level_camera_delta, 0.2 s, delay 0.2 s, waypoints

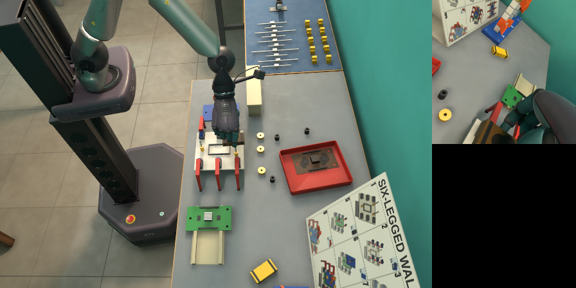R -43 833 608, 0 100 0, 0 0 -100, 18, tips 15 24 124, 15 68 125, 7 45 64, -10 42 57, -22 41 52. Base. Camera 972, -9 81 58, 99 12 0

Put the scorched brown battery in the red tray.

R608520458500491500485t501511498i501489497m500500500r499501498l500501499 B500501500
